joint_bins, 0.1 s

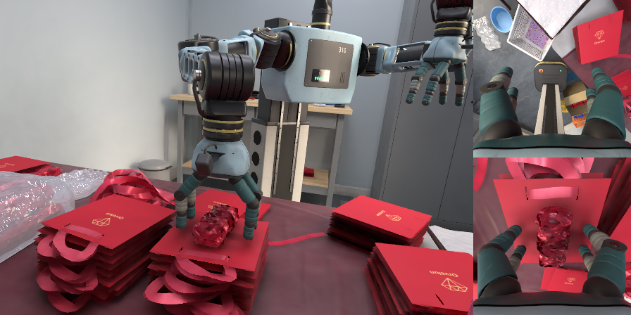R joints 60 67 -62 59 80 -84 122, 485 -561 837, 0 0 -100, -67 -74 0, 90, tips 19 -53 131, 19 54 132, -19 53 131, -19 -53 131. L joints 93 8 -73 78 -91 108 -20, 475 -14 1038, 0 0 -100, 0 -100 0, 112, tips 19 66 131, 19 -66 131, -19 -66 131, -19 66 131. Torso joints 658. Camera 893 -769 1057, -84 48 -25, 48 87 6

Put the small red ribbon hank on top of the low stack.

130 129 129 130 127 125 129 207 128 128 128 128 128 128 128 128 128 128 128 128 128 128 128 128 128 128 128 255 128 128 128 128 128 128 128 128 128 128 128 128 128
